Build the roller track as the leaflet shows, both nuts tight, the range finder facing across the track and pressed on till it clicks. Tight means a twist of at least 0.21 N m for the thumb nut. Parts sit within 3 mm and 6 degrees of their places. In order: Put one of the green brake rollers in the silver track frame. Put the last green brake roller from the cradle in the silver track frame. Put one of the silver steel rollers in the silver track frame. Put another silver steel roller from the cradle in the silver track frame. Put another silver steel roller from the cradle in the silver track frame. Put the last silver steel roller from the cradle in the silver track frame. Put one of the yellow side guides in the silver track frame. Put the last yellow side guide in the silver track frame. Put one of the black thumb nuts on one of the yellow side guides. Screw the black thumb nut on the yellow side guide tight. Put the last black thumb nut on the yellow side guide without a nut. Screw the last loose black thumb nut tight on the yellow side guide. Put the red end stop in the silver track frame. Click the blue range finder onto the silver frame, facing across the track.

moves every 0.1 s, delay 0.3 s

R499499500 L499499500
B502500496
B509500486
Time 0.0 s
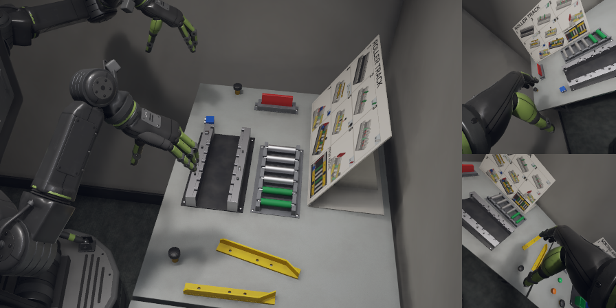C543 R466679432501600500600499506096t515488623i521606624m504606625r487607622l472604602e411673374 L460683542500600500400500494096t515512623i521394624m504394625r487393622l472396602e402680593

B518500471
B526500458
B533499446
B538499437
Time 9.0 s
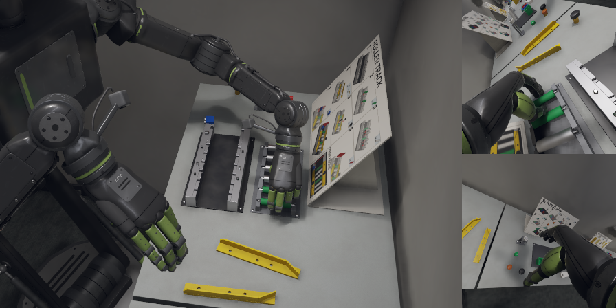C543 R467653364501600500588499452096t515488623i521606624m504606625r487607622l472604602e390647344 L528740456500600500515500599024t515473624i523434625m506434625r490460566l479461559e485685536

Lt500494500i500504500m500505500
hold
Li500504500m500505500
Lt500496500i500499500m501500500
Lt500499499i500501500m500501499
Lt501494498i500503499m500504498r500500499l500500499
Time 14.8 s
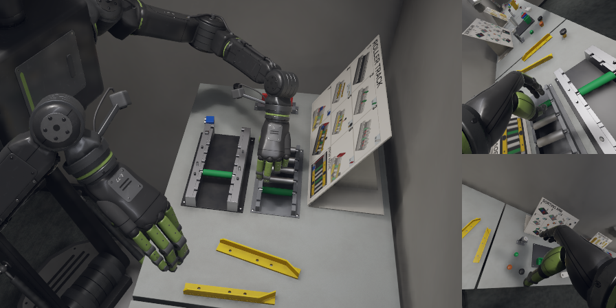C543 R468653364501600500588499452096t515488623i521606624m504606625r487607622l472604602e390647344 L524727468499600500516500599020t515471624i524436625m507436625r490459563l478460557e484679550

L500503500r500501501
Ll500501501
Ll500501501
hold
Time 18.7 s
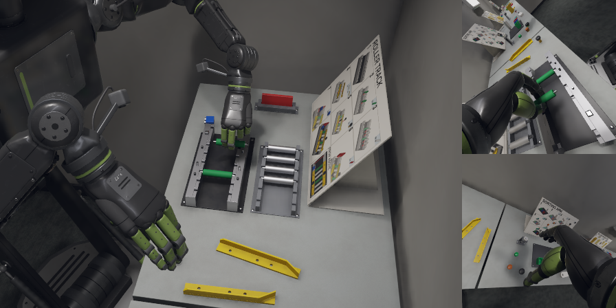C543 R467653365501600500588499452096t515488623i521606624m504606625r487607622l472604602e390647344 L499728499501600499515500599013t515467624i523439625m506439626r490459557l478459552e465655582

L499501500
L499500500
hold
hold
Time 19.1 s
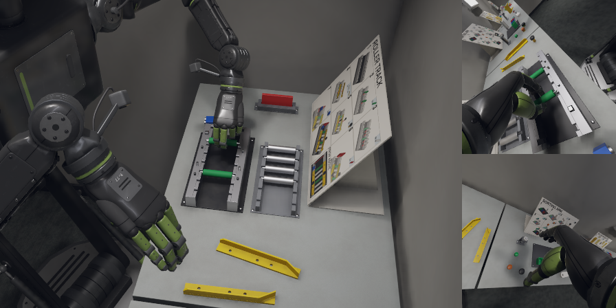C543 R468653364501600500588499452096t515488623i521606624m504606625r487607622l472604602e390647344 L495732503500600499515501599013t515467624i523439625m506439626r490458556l478458551e464652583

Lt500488497r500499500
hold
hold
L499501500500501500500
L500504499500503501500
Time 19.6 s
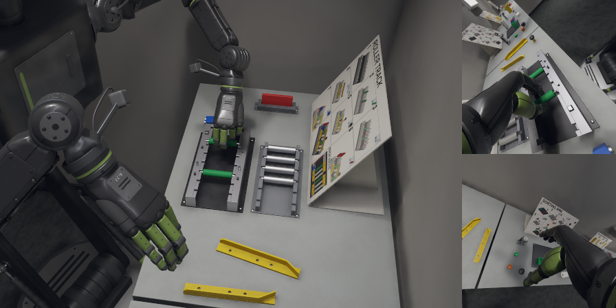C543 R468653365501600500588499452096t515488623i521606624m504606625r487607622l472604602e390647344 L495732503500600500515500599013t515467624i523439625m506439626r490458556l478458551e464652583

L500504499
L500502500
L499503501
L498505500
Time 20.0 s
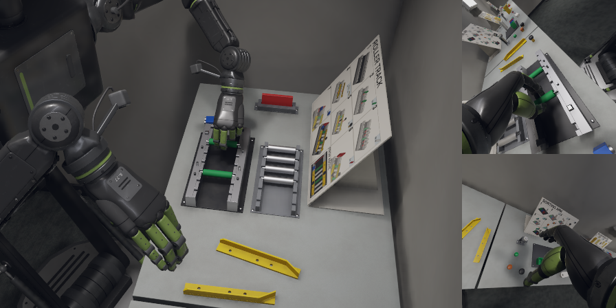C543 R467653365501600500588499452096t515488623i521606624m504606625r487607622l472604602e390647344 L495733503499600500517501599013t515467624i523439625m506439626r490457556l478458551e464654583

L498504500
L499502500
L499501500
L499501500t499488496i500505499
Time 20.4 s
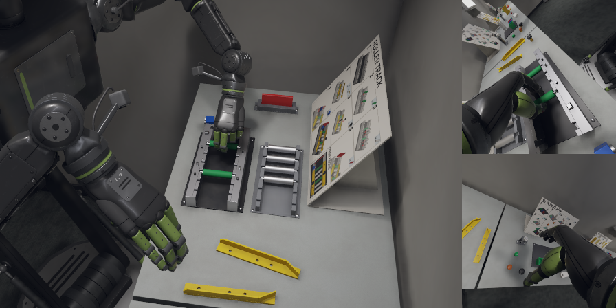C543 R468653365501600500588499452096t515488623i521606624m504606625r487607622l472604602e390647344 L495735503499600500517501599013t515467624i523439625m506439626r490457556l478458551e464655582

hold
hold
hold
L499498500t500494498i500503499m500504498
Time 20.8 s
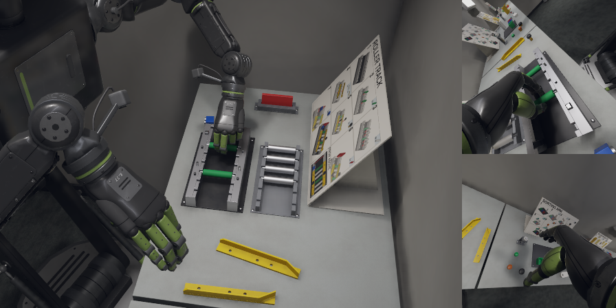C543 R468653364501600500588499452096t515488623i521606624m504606625r487607622l472604602e390647344 L495736503499600500517501599013t515467624i523439625m506439626r490457556l478458551e464656582

L499497500t500500501i499500500m500501500
L499493500t500502500i500498500m500498500
L499489500t500503500i500496500m500496500
L503482498
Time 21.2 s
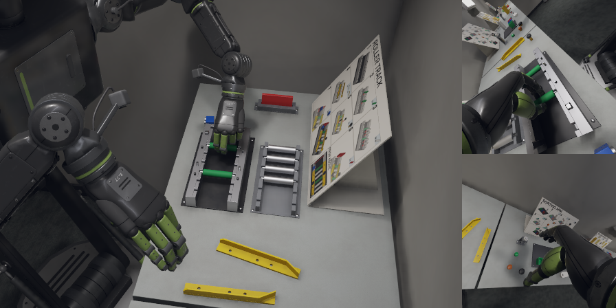C543 R468653364501600500588499452096t515488623i521606624m504606625r487607622l472604602e390647344 L495736503499600500517501599014t515468624i524439625m507439626r490457556l478458551e464656582

L509477493i500499500m500497500r500501502l500501501
L521480483m500499500l501502503
L533487475501499499500r500502506l501502506e517533479
L541493469r500501504l500501504e523539469
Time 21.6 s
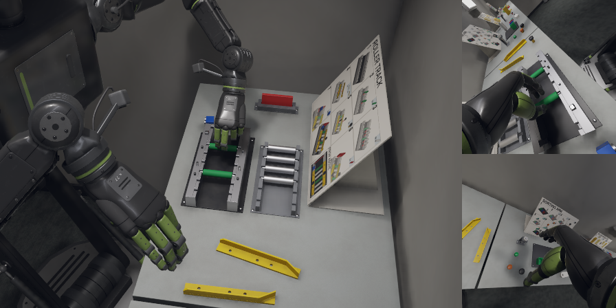C543 R467653365501600500588499452096t515488623i521606624m504606625r487607622l472604602e390647344 L497731502499600500517500599021t514471625i524435625m507436626r490457556l478458551e464654583

L544497467e526537461
L543501467500499500500i500499500r500500502l500500502
L541502468
L534507474r500500502
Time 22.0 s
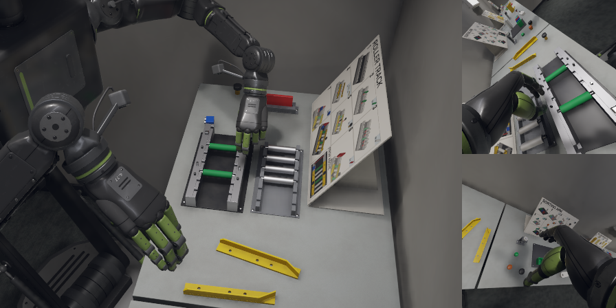C543 R468653364501600500588499452096t515488623i521606624m504606625r487607622l472604602e390647344 L512726491500600500516500599021t515471625i524436625m507435626r490459562l478460556e471666574

L526511480r500500502l500500502
L515511489r500500502
L506509496
L501506499r500501501l501501501
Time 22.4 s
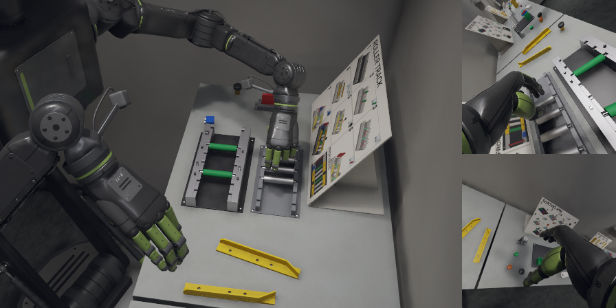C543 R468653364501600500588499452096t515488623i521606624m504606625r487607622l472604602e390647344 L529729479499600500516500599021t515471625i524435625m507435626r490459564l478460558e481677556

L499503500
L499500501500499499500
hold
hold
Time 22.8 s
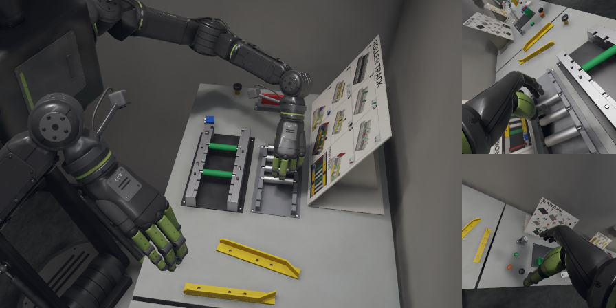C543 R467653365501600500588499452096t515488623i521606624m504606625r487607622l472604602e390647344 L532732476500600500516500599021t515471625i524435625m507435626r490460566l478461560e483679550

hold
L499504500t500501500i500499500m500499500
L498509500499501500500
L498513500
L499514500500500500500
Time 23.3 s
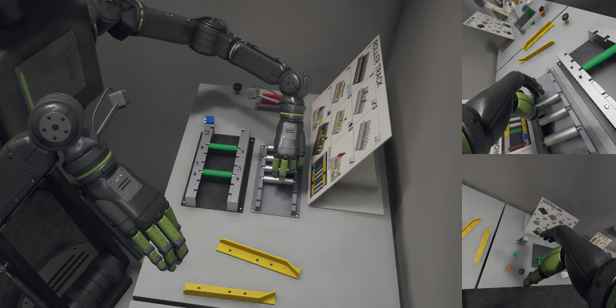C543 R467653364501600500588499452096t515488623i521606624m504606625r487607622l472604602e390647344 L532732477500600500515500599021t515471625i524435625m507435626r490460566l479461560e483679550

L499511500
L499507500
L499504500
hold
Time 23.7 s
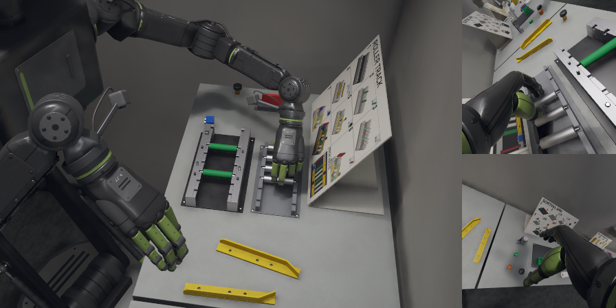C543 R468653364501600500588499452096t515488623i521606624m504606625r487607622l472604602e390647344 L532738476500600500515500599023t514472625i524434625m507434626r490460566l479461560e483682549

hold
hold
Lt501494500i500505500m500506500
hold
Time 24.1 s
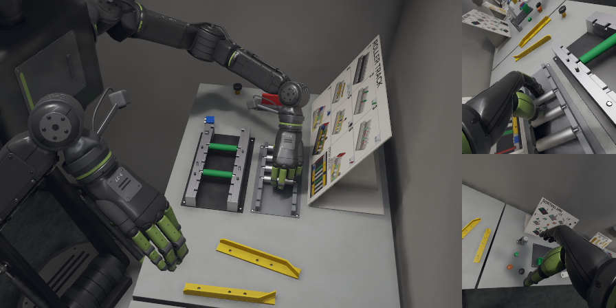C543 R468653364501600500588499452096t515488623i521606624m504606625r487607622l472604602e390647344 L532740476500600500515500599023t514472625i524434625m507434626r490460566l479461560e482683548

Lt500494500i500505500m500506500
Lt500495500i500500499m500501499
Lt500495498i500503499m499504498l500500499
Lt501491497i499505499m499506497r500499498l500500498
Lt501487495i499507498m499509496r500500497l501500497
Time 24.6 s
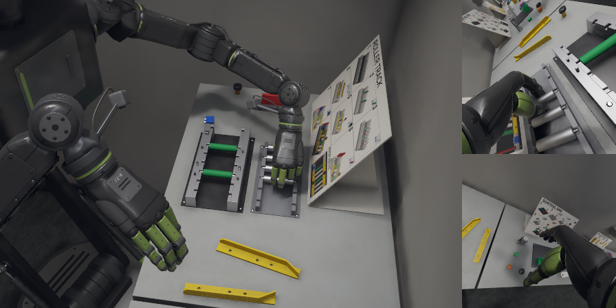C543 R467653364501600500588499452096t515488623i521606624m504606625r487607622l472604602e390647344 L532740476500600500515500599015t515468625i524438626m507438627r490460566l479461560e482683548

Lt501488496r500500497
L499497500t501488496i499507498r500500497l501499497
L499492501m500508497r500500497
L499484501r500500497l500500498
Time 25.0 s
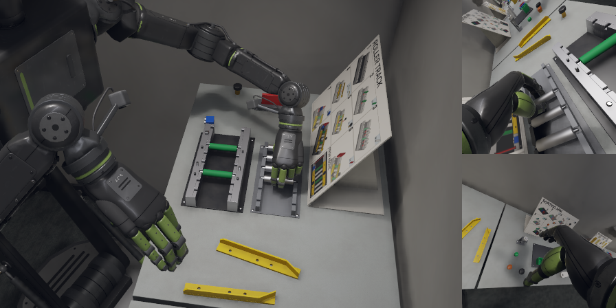C543 R468653364501600500588499452096t515488623i521606624m504606625r487607622l472604602e390647344 L532740476500600500515500599013t515466624i524438625m506438626r490460563l479461557e482683548

L497476500r500500497l500500498
L488473498
L473475496r500499497l500499498
L458481494e493490522
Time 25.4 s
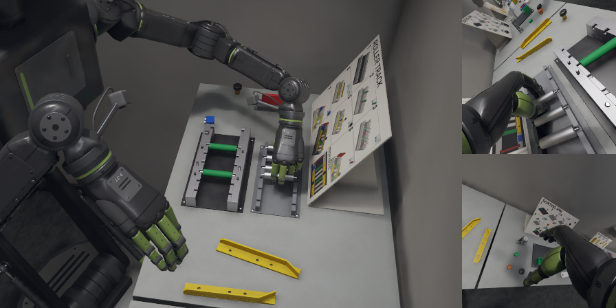C543 R468653364501600500588499452096t515488623i521606624m504606625r487607622l472604602e390647344 L532736477500600500515500599013t515467624i524439625m506439625r490460560l479461555e482681549

L448488493
L443495492500500501500r499499499l500499499
L443498492
L449502492
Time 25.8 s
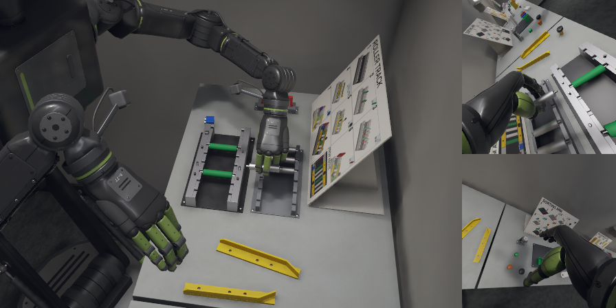C543 R468653364501600500588499452096t515488623i521606624m504606625r487607622l472604602e390647344 L519727474501600500515500599013t515467624i524439625m506439625r490459557l479460552e481677557

L458507494r500498499l500499499
L471509496
L485509498
L494508499
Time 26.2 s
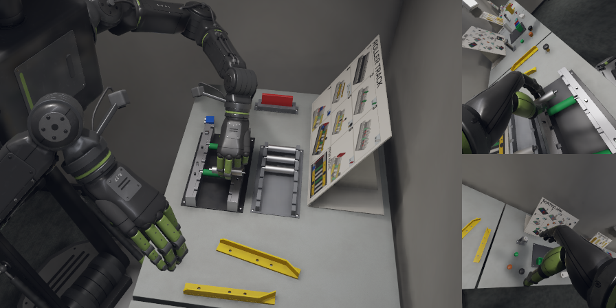C543 R467653364501600500588499452096t515488623i521606624m504606625r487607622l472604602e390647344 L496727471500600500515500599013t515467624i524439625m506439625r490458557l478459552e476676564

L498504500
L499501501
hold
hold
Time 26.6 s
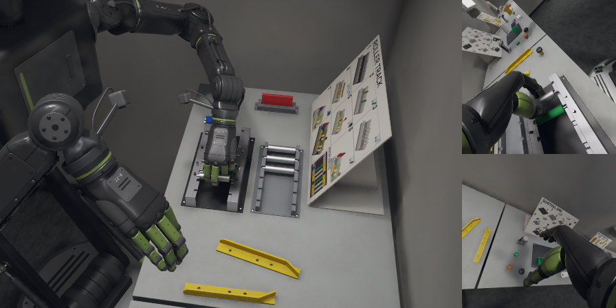C543 R468653364501600500588499452096t515488623i521606624m504606625r487607622l472604602e390647344 L490731470500600500515500599013t515467624i524439625m506439625r490457556l478458551e474678565

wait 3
L500502499
L501505499500499500500
L500505499
L499503500
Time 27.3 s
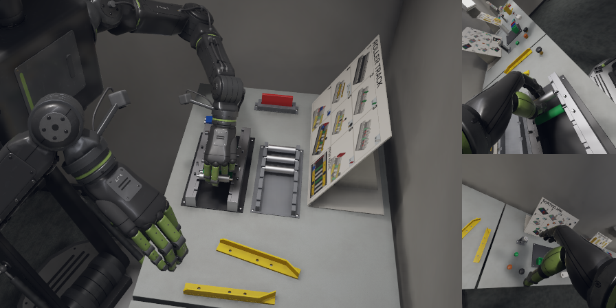C543 R467653364501600500588499452096t515488623i521606624m504606625r487607622l472604602e390647344 L490732470500600500515500599013t515467624i524439625m506439625r490457556l478458551e474678565

L499503500500500500500
L499505500
L499504500
L499502500
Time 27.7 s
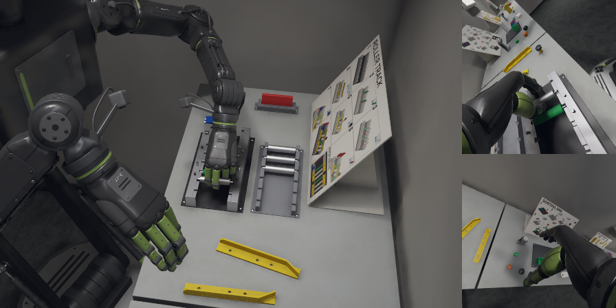C543 R468653364501600500588499452096t515488623i521606624m504606625r487607622l472604602e390647344 L490734469500600500514500599013t515467624i524439625m506439625r490457556l478458551e474679564

L500501501m500506498
L499501501
hold
L499499500
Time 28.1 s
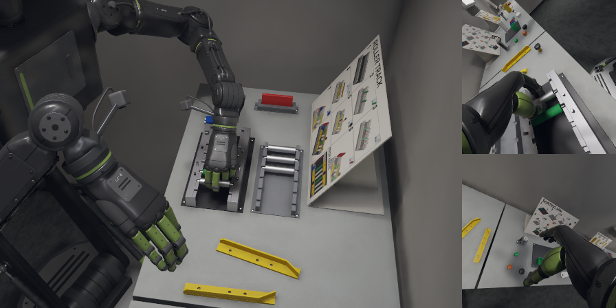C543 R467653364501600500588499452096t515488623i521606624m504606625r487607622l472604602e390647344 L490736469499600500514500599013t515467624i524439625m507439625r490457556l478458551e473680564

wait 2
Lt501490497i499505498m499505498
L499497500t500497499i500502499m500502499
L499493500t500501500i500499500m500499500
L500489501t500503500i500497500m500497500
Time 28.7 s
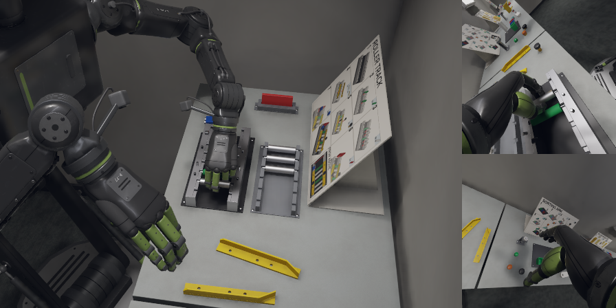C543 R467653364501600500588499452096t515488623i521606624m504606625r487607622l472604602e390647344 L490736469499600500514500599013t515467624i524439625m507438626r490457556l478458551e473680564

L504482502i500497500m500497500
L510476504
L525480510t500501500r500501502l500501501
L540486516r500502506l501502505
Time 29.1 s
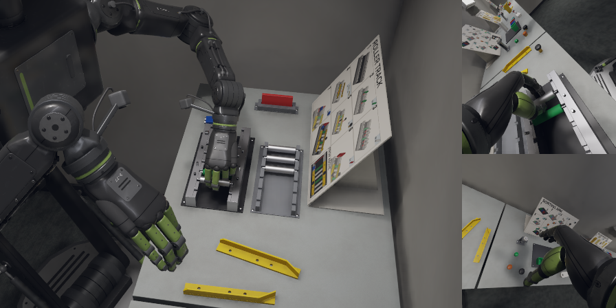C543 R467653364501600500588499452096t515488623i521606624m504606625r487607622l472604602e390647344 L490734469499600500514500599017t515469624i524437625m507437626r490457556l478458551e474679564

L549493519t500501500r500502504l500502503
L552497520r500503504l501502505
L552500520r500502504l501501504
L549503519500501499500m499500499
